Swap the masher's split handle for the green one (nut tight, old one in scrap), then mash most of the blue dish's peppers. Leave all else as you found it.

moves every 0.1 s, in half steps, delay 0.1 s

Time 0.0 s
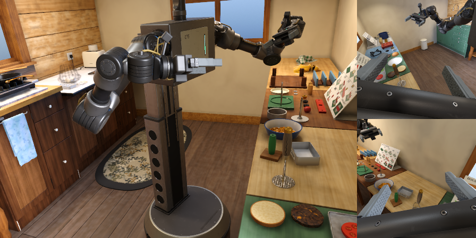C523 R519547453595512529531464412110e418583461 L601547554434514426435538565110e628579649

hold
B500500498
B500500492
B500500482
B500500472
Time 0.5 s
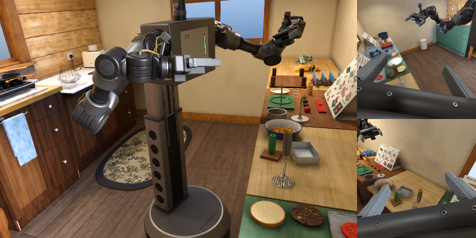C523 R517547453595512527530464412110e417583461 L601547552433514427435538566110e628579648

R496500498 B500500464
L498500497 B500500456
R497500499 B500500449
R498500501 B500500441
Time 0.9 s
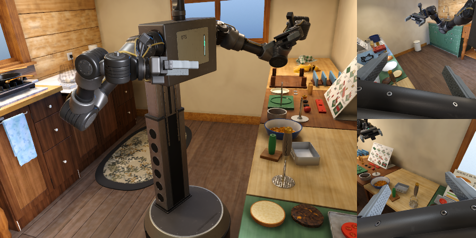C523 R498547450598512515518464409110e399583472 L594547538424514436445538574110e634579628

L497498499 B500500435
B500500429
R497500499 B500500424
B500500420
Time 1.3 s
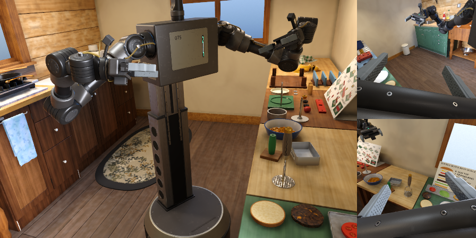C523 R469547451599512495500464407110e376583493 L580547517413514452460538583110e638579598

R498500501 B500500417
L500500500 B500500414
B500500415
B500500414
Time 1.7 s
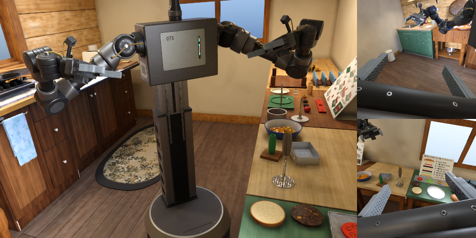C523 R434547460595512471477464410110e354583523 L558547497404514475482538591110e634579562

B500500415
B500500415
B500500418
B500500423
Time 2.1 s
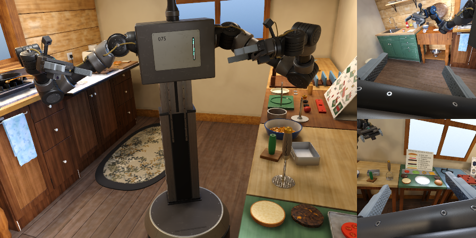C523 R406547474587512452458464417110e343583548 L536547485401514496501538592110e625579535

B500500426
B500500432
B500500438
L503500501 B500500446
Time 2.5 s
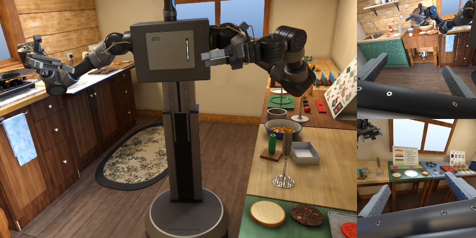C523 R383547494575512435442464427110e336583580 L512547477402514516520538590110e609579508

B500500452
R502498499 L503500501 B500500461
B500500470
R503498498 L503500501 B500500479
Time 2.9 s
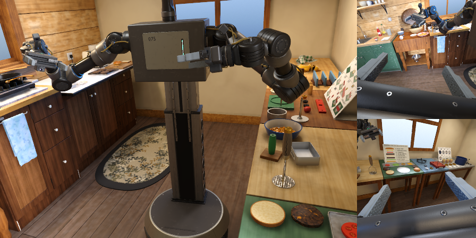C523 R370547508566512426433464435110e336583602 L496547475405514529532538587110e595579492

R503500498 B500500487
R503500498 L504500500 B502500495
B508500500
B518500501
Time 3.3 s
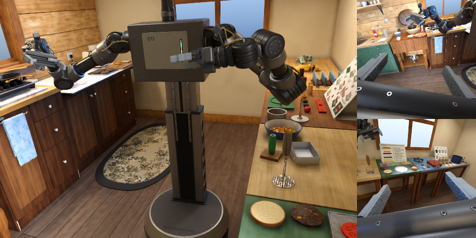C523 R368547512563512423431464437110e336583608 L492547475406514532535538586110e591579487

B529500501
B539500501
B549500501
B557500500
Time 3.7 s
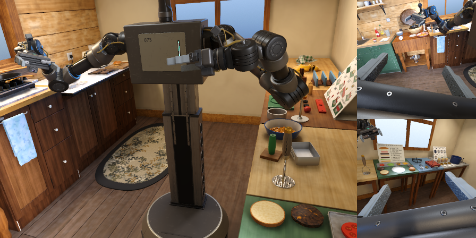C523 R364547496563512424431464437110e331583592 L489547460406514532534538586110e587579472

B563500500
B567500500
B569500500
B572500500
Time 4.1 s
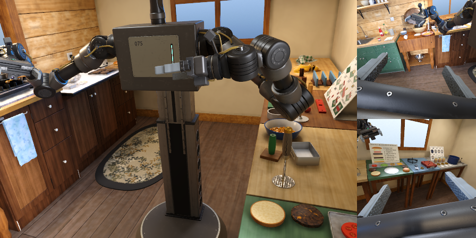C523 R357547473563512424431464437110e326583573 L482547437406514532534538586110e581579453

B570500501
B567500501
B563500501
B557500500
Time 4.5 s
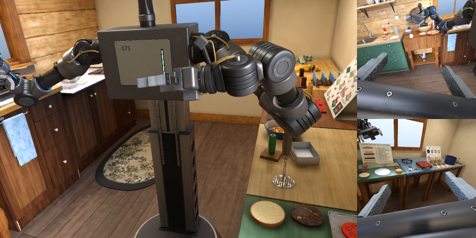C523 R349548442564512424431464437110e316583539 L473547406406514532534538586110e572579419

B549500500
B539500500
B529500500
B518500500
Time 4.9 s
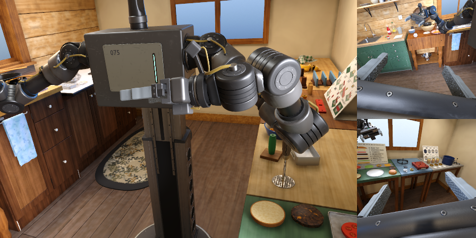C523 R344548425564512424431464437110e312583522 L469548389406514532534538586110e567579403

hold
B501500504
B499500511
B499500519
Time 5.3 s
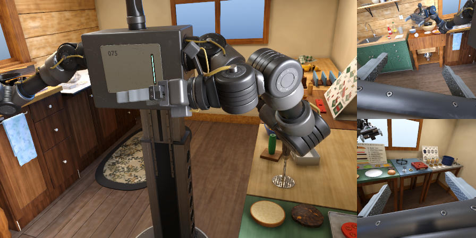C523 R344547423564512424432464437110e311583520 L469547388406514531534538586110e567579401

B500500526
R503502493 L502502496 B500500533
R502500496 B500500541
B500500547
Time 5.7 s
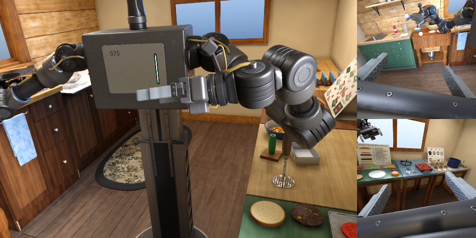C523 R351548414570512430437464431110e311583509 L479547389404514523527538588110e574579409

B500500554
R503498501 L503500501 B500500559
B500500566
B500500570
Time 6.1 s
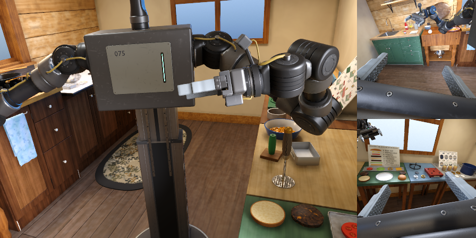C523 R371547395582512444451464421110e314583479 L501547394401514505510538592110e592579433

R502500499 L503500501 B500500574
B500500578
B500500581
B500500584
